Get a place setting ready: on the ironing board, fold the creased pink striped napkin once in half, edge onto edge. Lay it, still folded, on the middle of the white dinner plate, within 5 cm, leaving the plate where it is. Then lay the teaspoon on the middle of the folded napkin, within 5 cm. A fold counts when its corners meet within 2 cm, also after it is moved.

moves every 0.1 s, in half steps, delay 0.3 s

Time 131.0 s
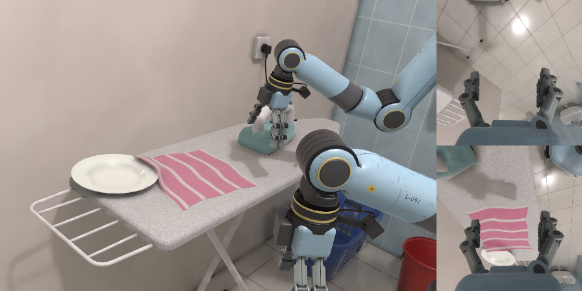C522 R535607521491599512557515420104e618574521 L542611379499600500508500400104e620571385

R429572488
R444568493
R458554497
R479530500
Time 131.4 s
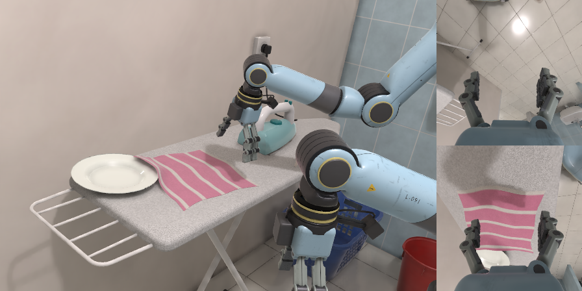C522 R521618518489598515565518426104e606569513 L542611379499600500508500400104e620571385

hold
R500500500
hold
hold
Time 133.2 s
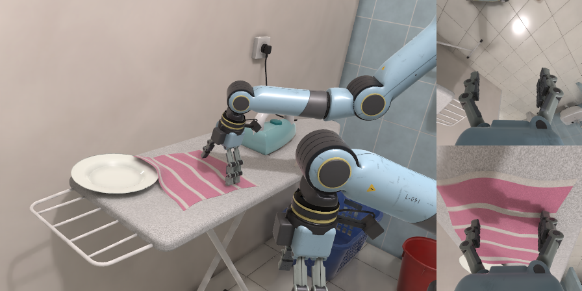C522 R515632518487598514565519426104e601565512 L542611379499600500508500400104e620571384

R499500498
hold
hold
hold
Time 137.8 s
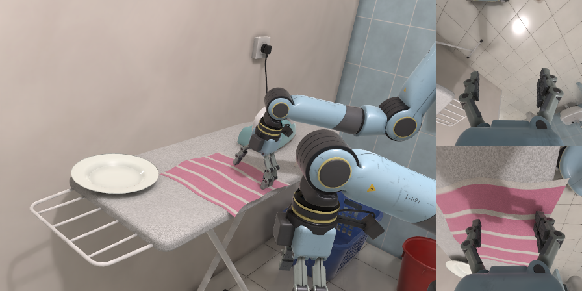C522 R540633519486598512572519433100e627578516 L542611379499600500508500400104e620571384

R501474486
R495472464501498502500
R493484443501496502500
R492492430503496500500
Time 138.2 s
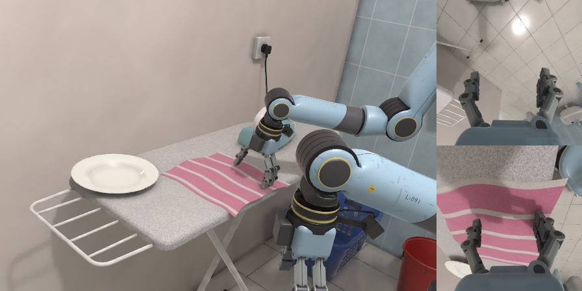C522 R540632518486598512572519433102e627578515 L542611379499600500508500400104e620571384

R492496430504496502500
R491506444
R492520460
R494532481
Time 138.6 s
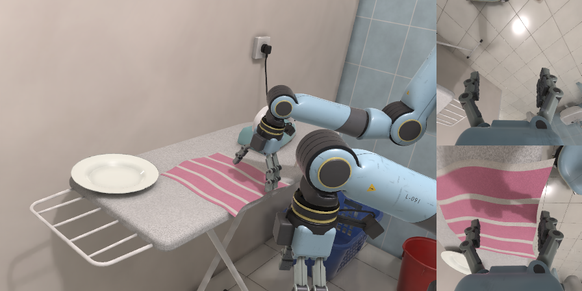C522 R538629505485598514574520435104e626578504 L542611379499600500508500400104e620571384

R496538495
R500526503
R500510503
hold
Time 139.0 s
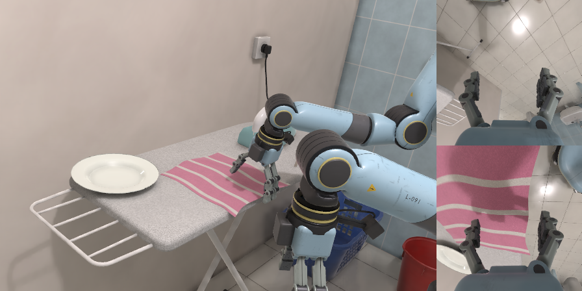C522 R537633500485598514574521436104e624577500 L542611379499600500508500400104e620571385

hold
R500496506
R499492514499498498500
R499490517
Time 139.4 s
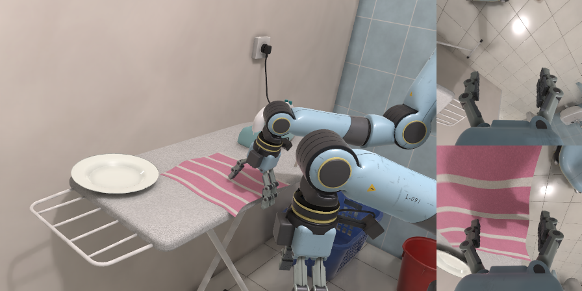C522 R537636500484598514574521436104e624577500 L542611379499600500508500400104e620571384

R497490518497498500500
R496490517497500500500
R493490514497500497500
R491488511497500497500
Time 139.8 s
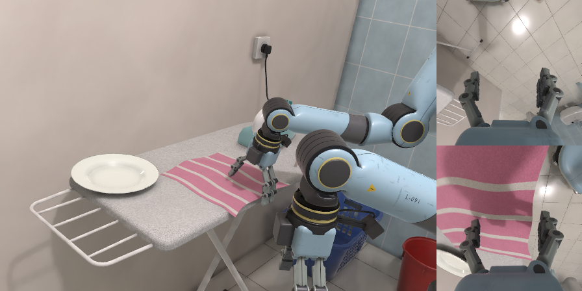C522 R536634504485598513575520436104e624577503 L542611379499600500508500400104e620571384

R491488511497500497500
R491488511497500497500
R489488509497500497500
R488488510497500497500
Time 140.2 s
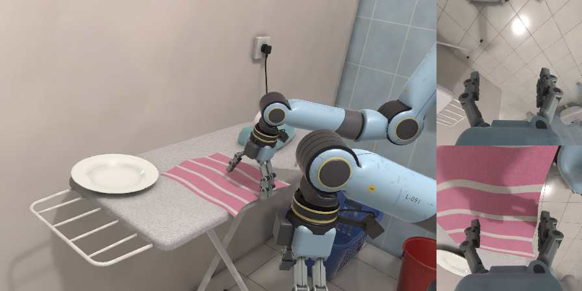C522 R534632506487599511575517436104e621577506 L542611379499600500508500400104e620571384

R489488509497500497485
R500494503496500495500
R506498495496500495471
R512500490
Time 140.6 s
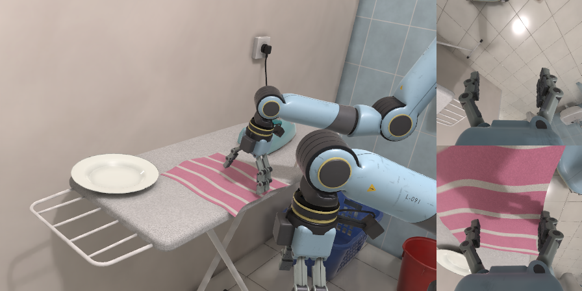C522 R532630508489599509575515436103e618575508 L542611379499600500508500400104e620571384

R514500488497500497478
R514500488497500497500
R514498488496500495476
R514500488496500495500
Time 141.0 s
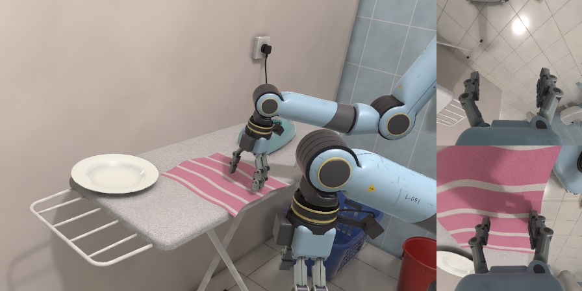C522 R535630506492599507576511436063e618575508 L542611379499600500508500400104e620571384

R515502490496500495476
R515504490
R514502488497500497477
R514502488496500495500
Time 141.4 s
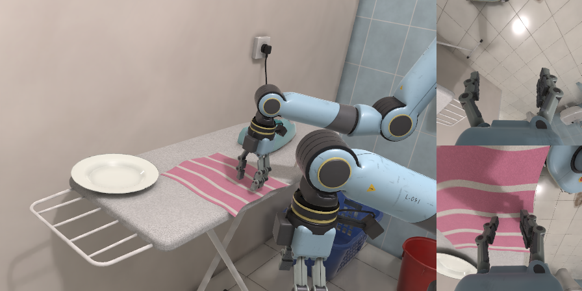C522 R537630504494600505576508435038e619576507 L542611379499600500508500400104e620571384

R512502490496500495477
R513502491496500495500
R512502490
R508500493497500497500
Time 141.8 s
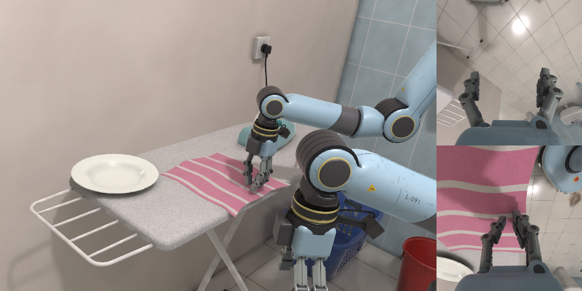C522 R539631502497600502576504435009e620576507 L542611379499600500508500400104e620571384

R503500497496500495500
hold
hold
hold
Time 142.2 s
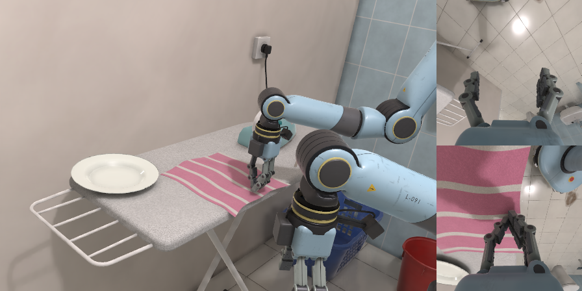C522 R541631500500600500576500435000e620576506 L542611379499600500508500400104e620571384

hold
R504500517
R508504533502502499500
R506512534
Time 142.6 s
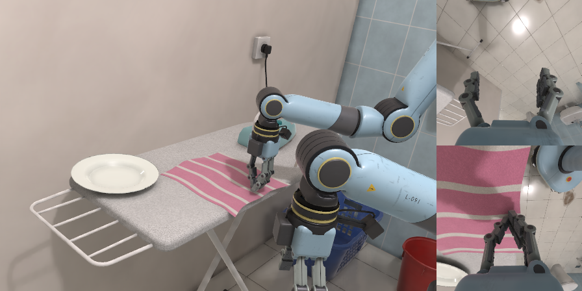C522 R541631500500600500576500435000e620576507 L542611379499600500508500400104e620571384

R503516521
R502512509
hold
hold
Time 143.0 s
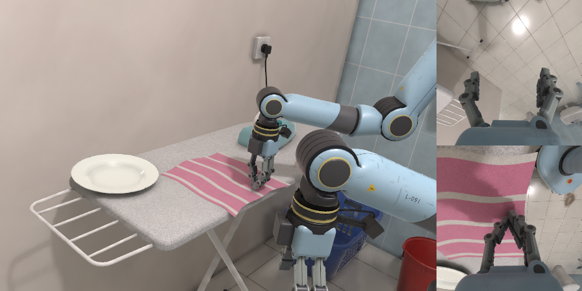C522 R542634506500600500576500434000e620576511 L542611379499600500508500400104e620571384

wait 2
R500500500
R501502502
R501502502
R500504500
hold
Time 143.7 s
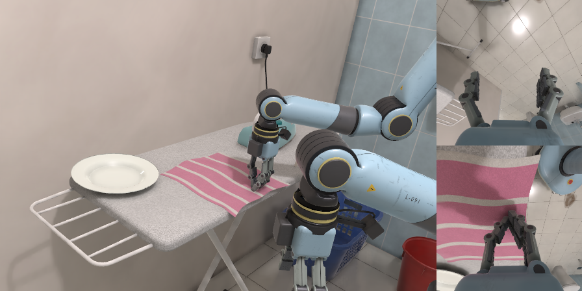C522 R542634506500600500576500434000e621576511 L542611379499600500508500400104e620571384

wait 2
R505504496500502500500
R509502492
R512502490500504500500
R512502490
R509502492500502500500
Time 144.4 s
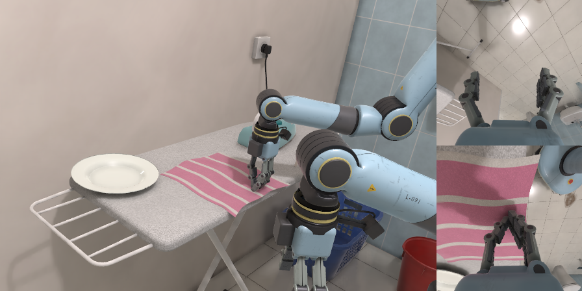C522 R543634506500600500575500434000e621576511 L542611380499600500508500400104e620571384

hold
hold
hold
hold
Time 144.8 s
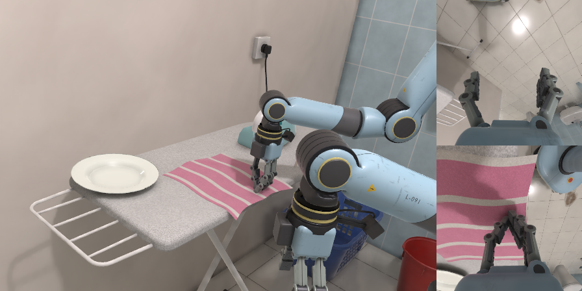C522 R544634504500600500574500433000e623577510 L542611379499600500508500400104e620571384

R500488497503500503518
R498474494507500508540
R490472488513498515540
R484482485518496521540
R484500485519496518540
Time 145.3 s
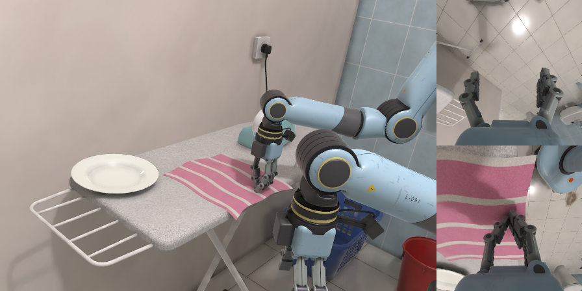C522 R543632504497600502574503433010e624577509 L542611379499600500508500400104e620571384

R486516491513498512540
R490534498507500508540
R493538504503500503539
R498526504
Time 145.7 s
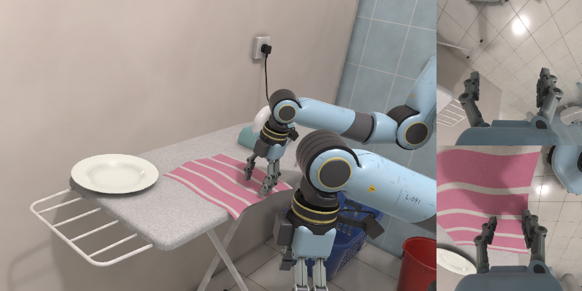C522 R540632501485598514574520436072e627578501 L542611379499600500508500400104e620571384

hold
R502500499498500501500
hold
hold
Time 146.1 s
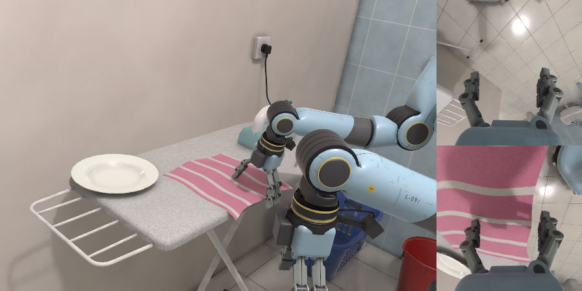C522 R540636502485598514574521436104e627578501 L542611379499600500508500400104e620571385

R495496507
R489494512499500498500
R483492514
R485492513
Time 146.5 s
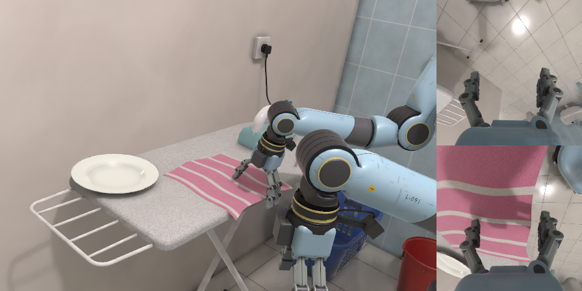C522 R539636502484598514574521436104e627578502 L542611379499600500508500400104e620571384

R486490512499500498500
R489490512497500497500
R488488510
R488488510497500497500
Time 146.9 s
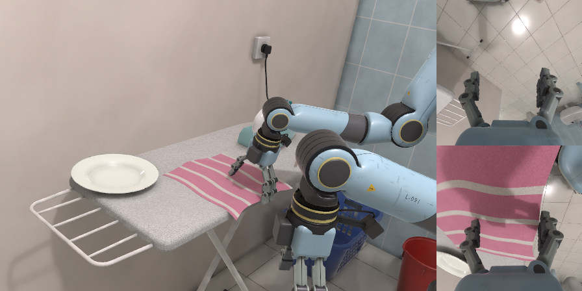C522 R536635505485598513574519436104e623577504 L542611379499600500508500400104e620571384

R489488509497500497500
R489486509497500497500
R489486509497500497500
R492488509497500497485
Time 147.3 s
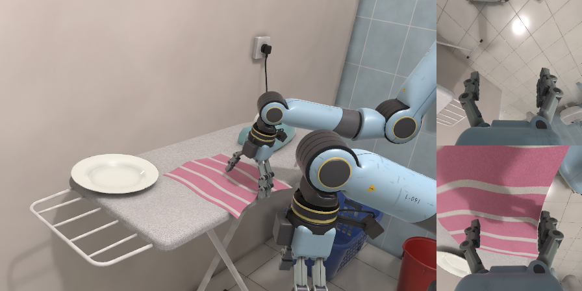C522 R534633507488599511574516435104e620576507 L542611379499600500508500400104e620571384

R500492500497500497500
R508494493496500495471
R514496488
R514498488497500497478
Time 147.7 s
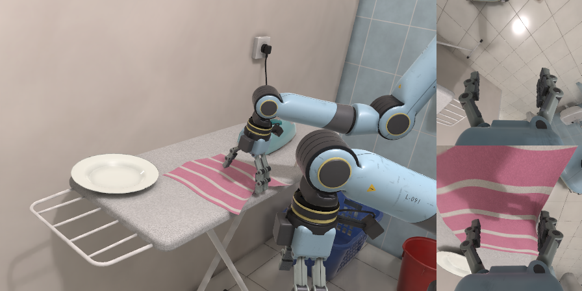C522 R533630508490599509575513435088e617575508 L542611379499600500508500400104e620571384

R515500487496500495500
R514500488496500495476
R514500488496500495500
R514502488497500497476
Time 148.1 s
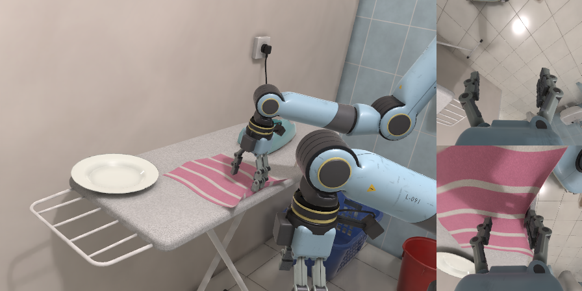C522 R535630505493600506575509435058e618575508 L542611379499600500508500400104e620571384

R515502490497500497500
R515504490496500495477
R515502490496500495500
R514502488496500495477
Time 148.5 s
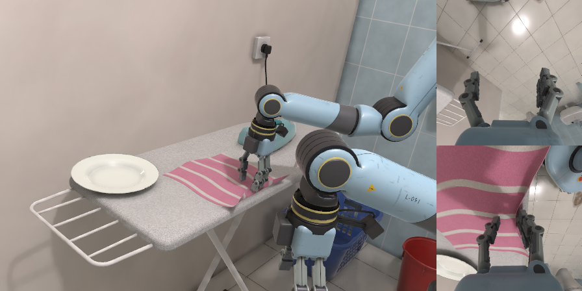C522 R538630503495600504575507434028e619576507 L542611379499600500508500400104e620571384

R514502488
R512502490497500497500
R508500493496500495500
hold
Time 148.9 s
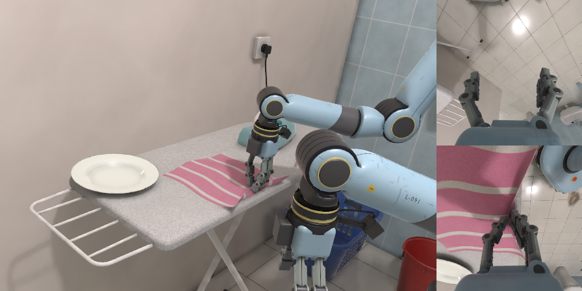C522 R541631501498600502575503434002e620576506 L542611379499600500508500400104e620571384

R500500500497500497500
hold
hold
R500484503
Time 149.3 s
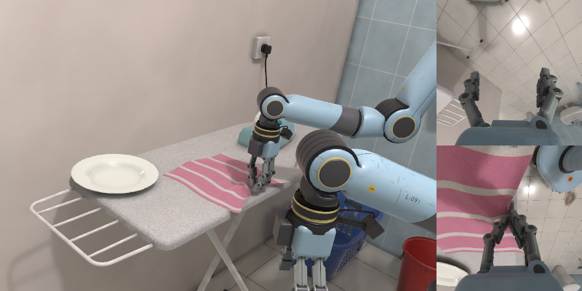C522 R541631500500600500575500434002e620576506 L542611379499600500508500400104e620571384

R497466505
R492456507
R491456508500498500500
R486458512
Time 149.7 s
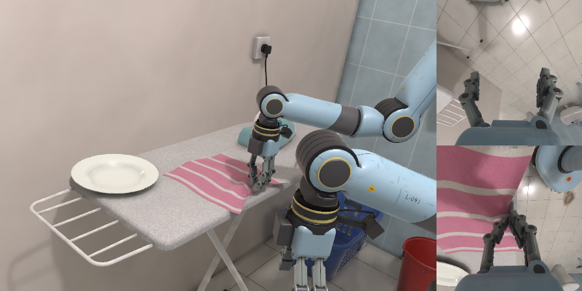C522 R541627501500600500575500434002e620576507 L542611379499600500508500400104e620571384

R482460519
R476464521
R473470524
R470474526
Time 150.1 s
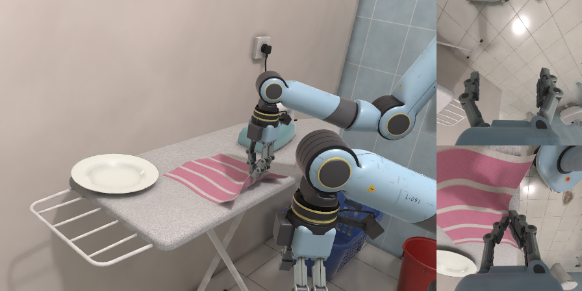C522 R537619504500600500576500435002e616574509 L542611379499600500508500400104e620571384

R468478528
R467482532
R467486532
R467490532
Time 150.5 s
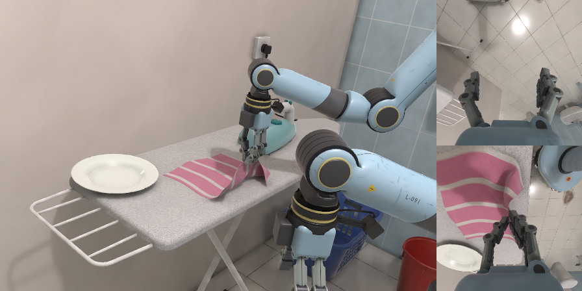C522 R532614508500600500576500435002e610571513 L542611379499600500508500400104e620571384

R465490530
R465490530
R468490528
R480494517
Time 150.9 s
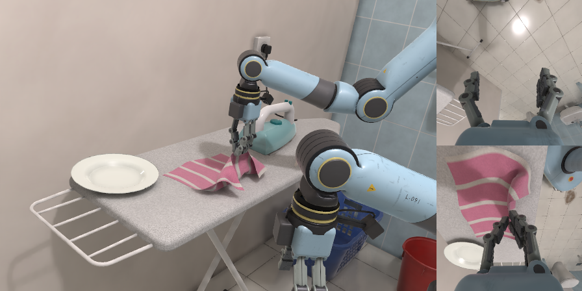C522 R524612515500600500576500435002e603566517 L542611379499600500508500400104e620571384

hold
hold
hold
hold
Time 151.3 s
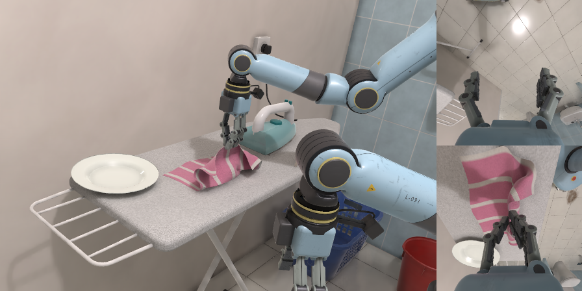C522 R521611518500600500576500435002e599563519 L542611379499600500508500400104e620571384

hold
hold
hold
hold
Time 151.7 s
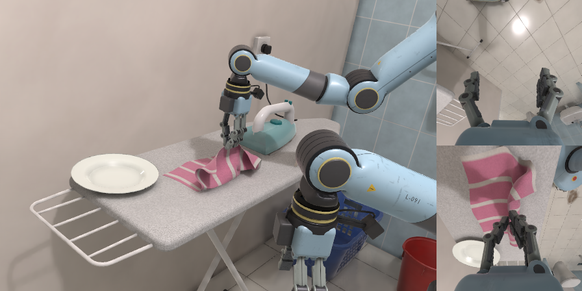C522 R521611518500600500576500435002e599563518 L542611379499600500508500400104e620571384

hold
hold
R500498500 L502504499
Re498512504 L502512499e500514500
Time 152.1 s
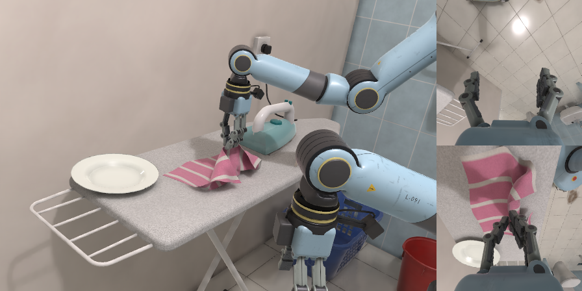C522 R521611518500600500576500435002e599563518 L542611379499600500508500400104e620571384

R500496500e497522503 L503522500e500526500
Re495530504 L501530502e498534501
Re494530505 L498534501e498536501
Re493534504 L500538500e500540500
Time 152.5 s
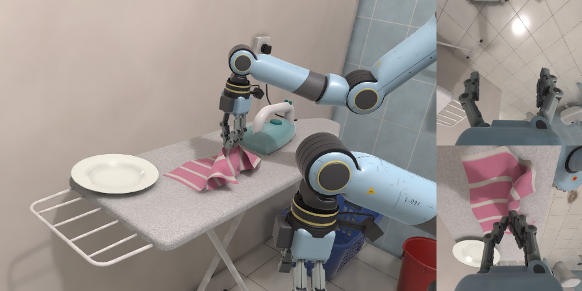C522 R521611518500600500576500435002e599565519 L542614379499600500508500400104e620574384

Re493536504 L500540500e500542500
R503500500e493534504 L502538499e500542500
Re493530504 L502536499e500538500
Re493526504 L500530500e500532500
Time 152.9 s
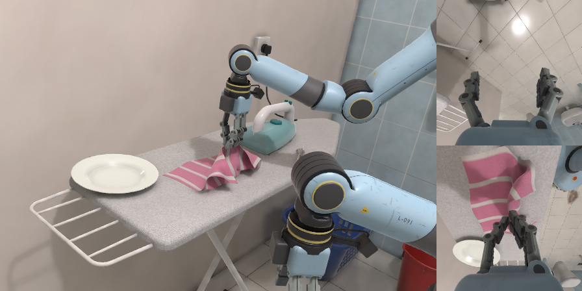C522 R520611518500600500576500435002e598572519 L542621379499600500508500400104e620582385

Re493518501 L501522502e500524500
R499500498 L501514502e500516500
hold
hold
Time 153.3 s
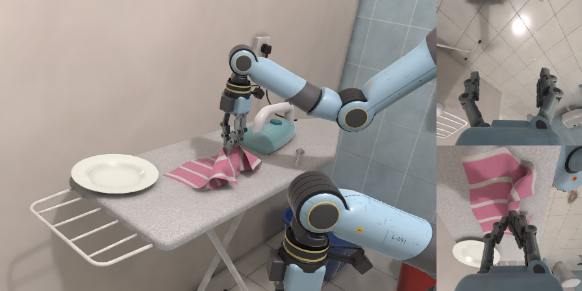C522 R521611518500600500576500435002e596577520 L542628379499600500508500400104e620588384

R503500500
hold
hold
hold
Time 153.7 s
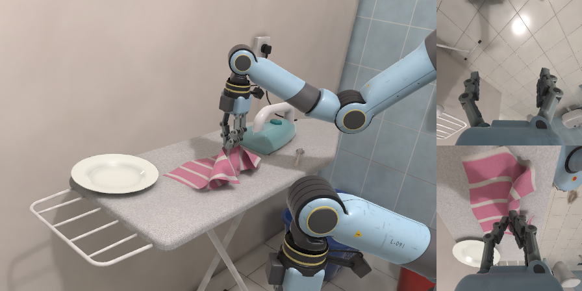C522 R521611518500600500576500435002e596578520 L542628379499600500508500400104e620589385

hold
R497512503490500488500
R494526505479502476500
R491532508474502470500
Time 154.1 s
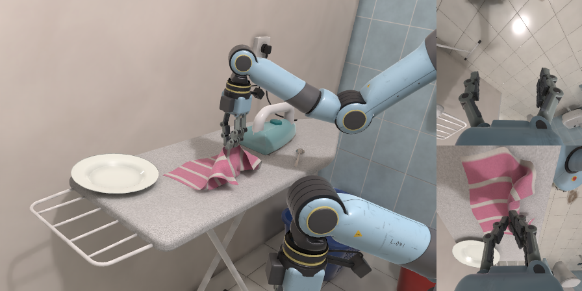C522 R521611518500600500576500435002e596578520 L542628380499600500508500400104e620589385

R489530509474502473500
R486526512481500482500
R482526516
R476528521504500505500
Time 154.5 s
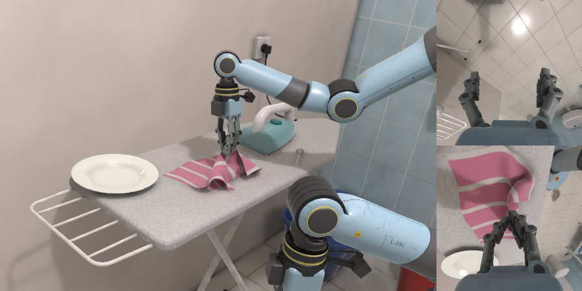C522 R519618519520596482573473437002e588569523 L542628380499600500508500400104e620589385

R474524522509500511500
R483514517508500509500
hold
hold
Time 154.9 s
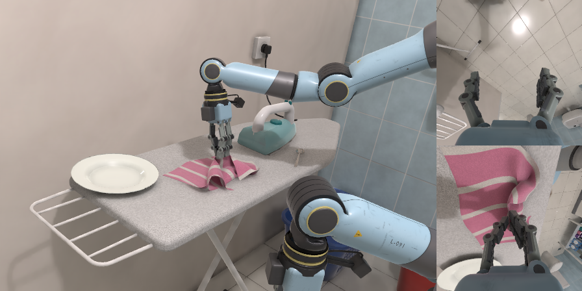C522 R515623523519597483573475436002e582562523 L542628380499600500508500400104e620589385

hold
hold
hold
R486508512505500506500
R474516522509500511500
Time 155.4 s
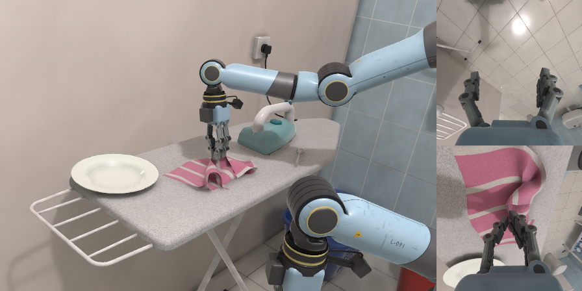C522 R514623524517597485574477436002e583562524 L542628380499600500508500400104e620589385

R470522526513500515500
R473522524514500517500
R483514514510500512500
hold
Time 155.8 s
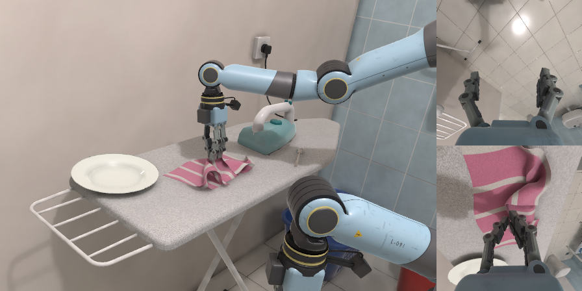C522 R510626527512599490575484435002e581560523 L542628379499600500508500400104e620589385

hold
hold
hold
hold
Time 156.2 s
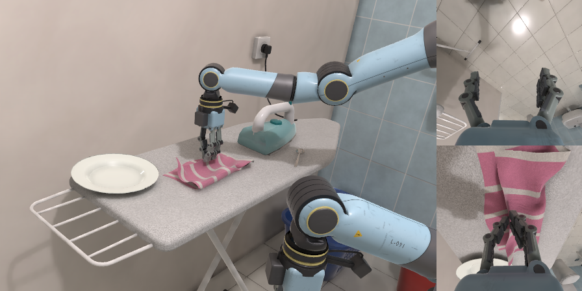C522 R508628529506600494575491435002e582561523 L542628379499600500508500400104e620589385

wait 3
R501502502501492502500
R500508503504486505500
R498510504504482507500
R495510504504484507510
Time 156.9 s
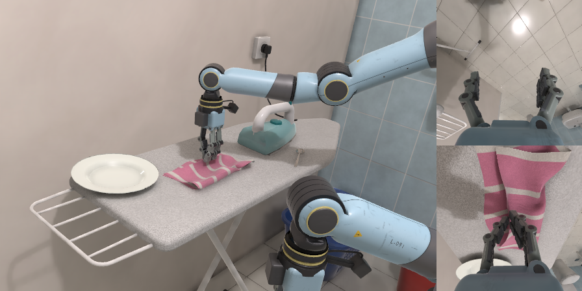C522 R508628529506600495577492437002e582562523 L542628380499600500508500400104e620589385

R495504504505490506509
R497502503505496506519
R497498503504498505500
R495496504503500503518
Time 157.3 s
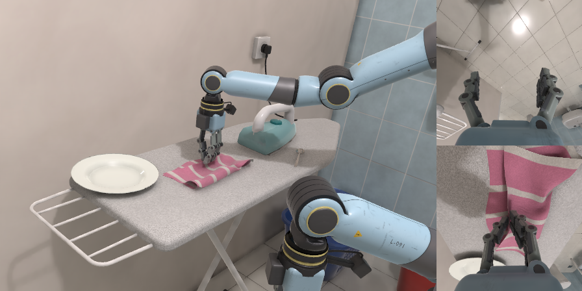C522 R507630530502600498583497444011e584564523 L542628380499600500508500400104e620589385

R494494505
R495492504
hold
R500496503
